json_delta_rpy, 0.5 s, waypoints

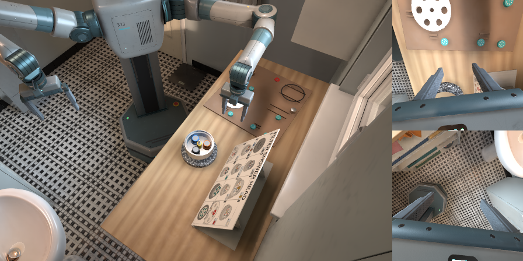R 446 -404 251, 0 0 -100, 0 -100 0, 128. L 631 302 126, 0 0 -100, 75 66 0, 80. Base. Camera 1245 -96 1088, -52 18 -84, 35 94 -1

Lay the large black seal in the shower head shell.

{"right": {"position": {"x": -0.1, "y": 0.4, "z": 0.2}, "rotation": {"roll": -0.1, "pitch": -0.1, "yaw": 0.0}}, "left": {"position": {"x": -38.5, "y": 133.1, "z": -20.8}, "rotation": {"roll": 0.2, "pitch": 0.3, "yaw": 0.1}}}
